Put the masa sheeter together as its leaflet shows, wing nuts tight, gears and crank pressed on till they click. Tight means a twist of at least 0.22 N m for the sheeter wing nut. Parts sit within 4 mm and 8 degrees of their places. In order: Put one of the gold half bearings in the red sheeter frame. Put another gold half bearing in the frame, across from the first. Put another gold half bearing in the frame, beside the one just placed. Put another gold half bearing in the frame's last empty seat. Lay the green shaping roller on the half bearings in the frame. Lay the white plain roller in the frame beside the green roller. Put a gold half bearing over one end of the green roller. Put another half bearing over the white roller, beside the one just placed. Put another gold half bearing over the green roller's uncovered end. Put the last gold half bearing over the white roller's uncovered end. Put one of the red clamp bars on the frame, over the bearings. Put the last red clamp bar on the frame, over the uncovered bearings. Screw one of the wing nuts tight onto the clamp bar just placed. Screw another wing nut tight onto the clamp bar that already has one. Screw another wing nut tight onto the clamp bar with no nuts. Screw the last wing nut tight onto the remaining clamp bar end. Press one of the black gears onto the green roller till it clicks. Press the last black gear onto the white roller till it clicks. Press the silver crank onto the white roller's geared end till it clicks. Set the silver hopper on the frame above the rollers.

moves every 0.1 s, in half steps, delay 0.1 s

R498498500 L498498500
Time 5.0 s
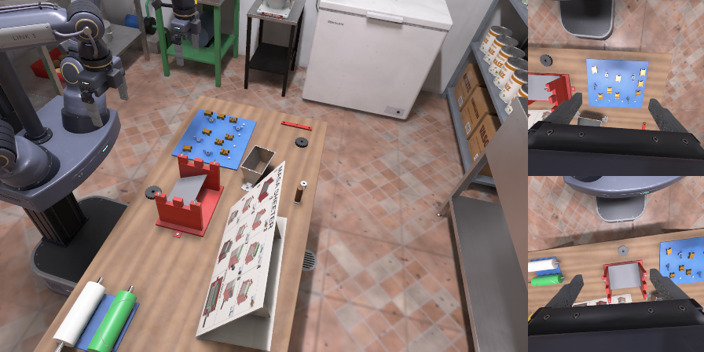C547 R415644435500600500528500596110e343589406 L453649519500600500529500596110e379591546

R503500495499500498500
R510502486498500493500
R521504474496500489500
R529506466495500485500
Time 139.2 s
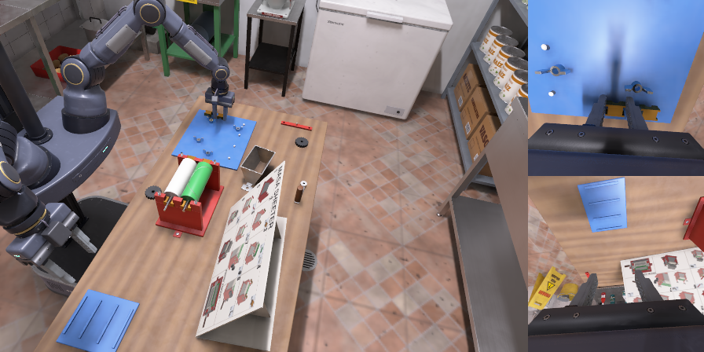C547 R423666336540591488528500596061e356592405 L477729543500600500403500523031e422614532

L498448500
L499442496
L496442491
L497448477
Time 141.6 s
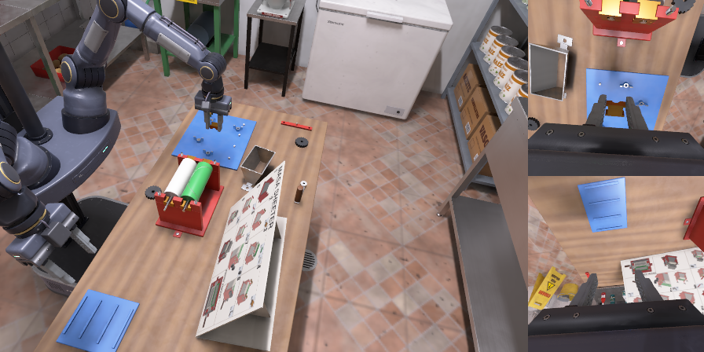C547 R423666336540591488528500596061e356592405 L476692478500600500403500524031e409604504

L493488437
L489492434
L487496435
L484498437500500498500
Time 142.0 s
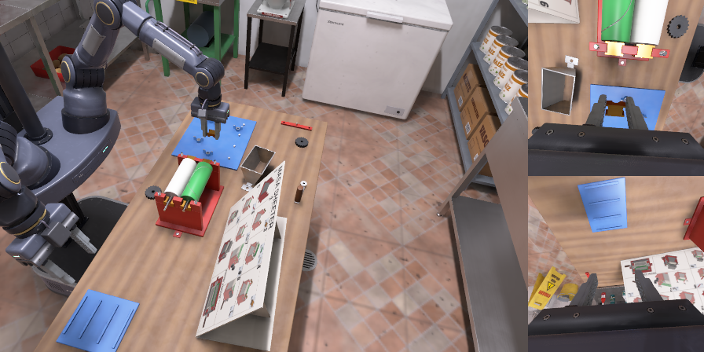C547 R423666336540591488528500596061e356592405 L475690464499600500403500524031e409606497

L484498437
L482498436
L482498436
L484498437
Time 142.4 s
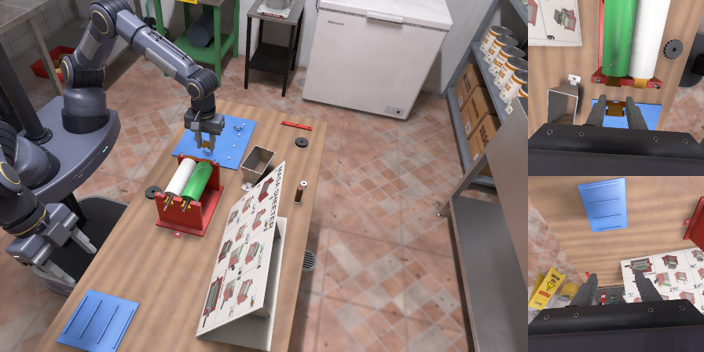C547 R423666335540591488528500596061e356592405 L471690450500600500403500524031e408609489

L484500437
L484500437
L484498437
L484498437
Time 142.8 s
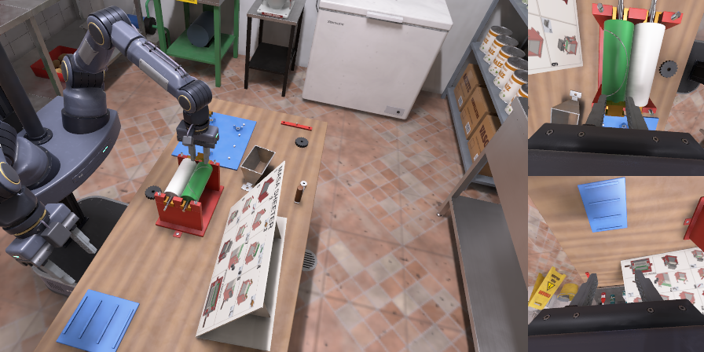C547 R423666335540591488528500596061e356592405 L469690436500600500403500524031e408614481

L482498436
L484498439
L485498441
L484498439
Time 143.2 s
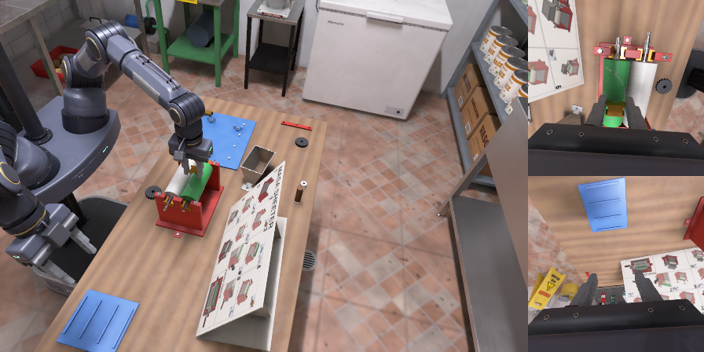C547 R423666335540591488528500596061e356592405 L466690422500600500403500524031e408621473

L484498439
L484500439
L486504445
L489510460
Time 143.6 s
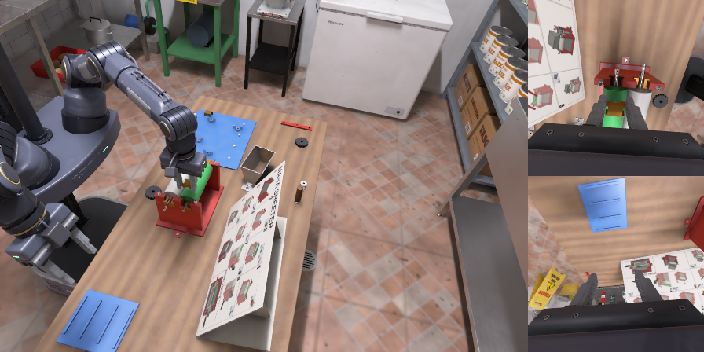C547 R423666335540591488528500596061e356592405 L462691408500600500403500524031e409632464

L492516475
L495518488
L498516500
L499510504
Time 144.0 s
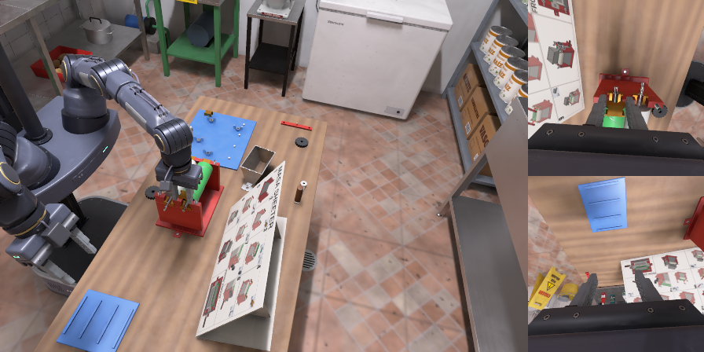C547 R423666335540591488528500596061e356592405 L461694402500600500403500524031e409637462

hold
hold
hold
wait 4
L499498506
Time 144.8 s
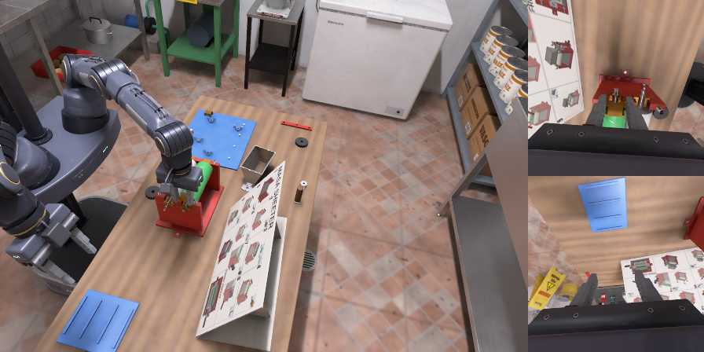C547 R423666335540591488528500596061e356592405 L462695403500600500403500524031e409637462

L498500508
L498500508500502500500
L499500506
L499500504
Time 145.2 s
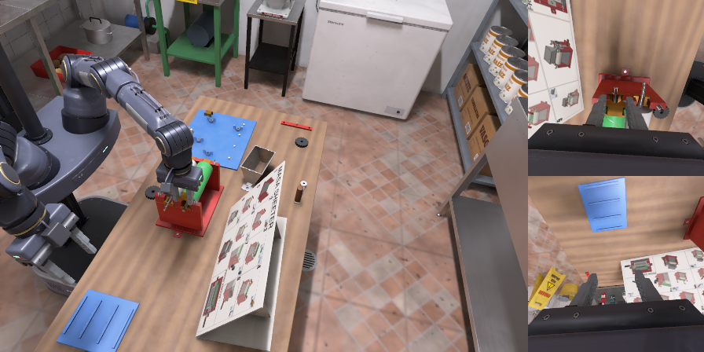C547 R423666335540591488528500596061e356592405 L462696403500600500403500525031e409636462

L499502504
L497504503
L497504503
L498504501
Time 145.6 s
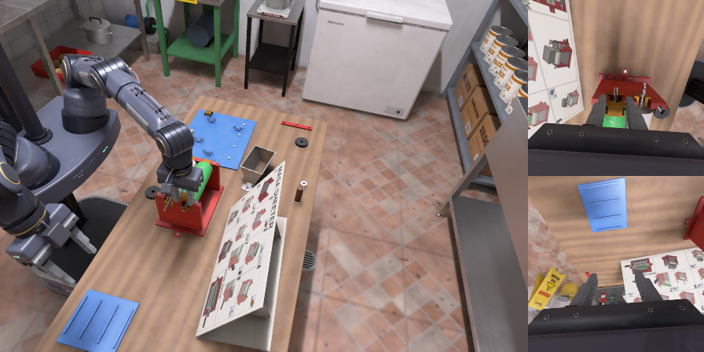C547 R423666335540591488528500596061e356592405 L462697403500600500403500525031e409636462

L500504502
L499506504
L499506504
L499504504
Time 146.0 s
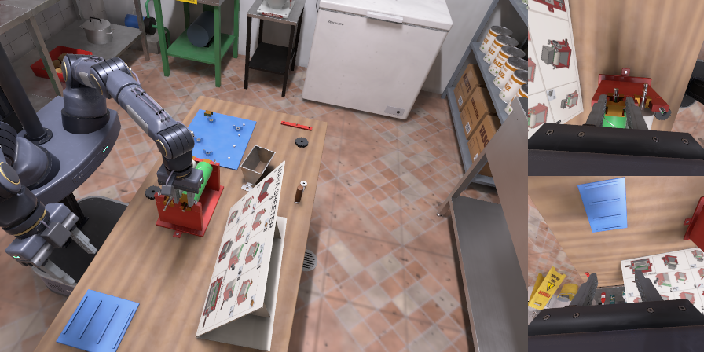C547 R423666335540591488528500596061e356592405 L462698403500600500403500525031e409636462

L497504503
L497504503
L499506504
L499504504
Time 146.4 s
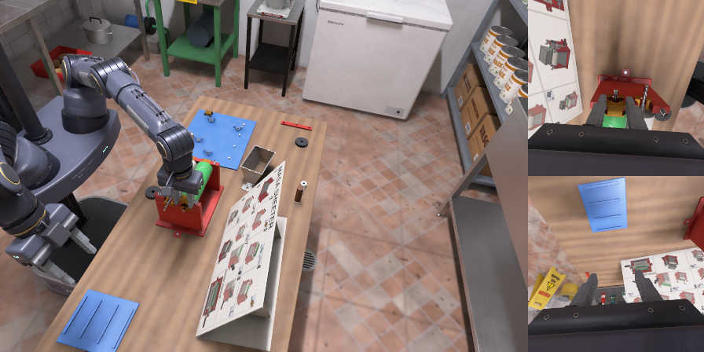C547 R423666335540591488528500596061e356592405 L462699403500600500403500525031e409636462

hold
L499500504
hold
hold
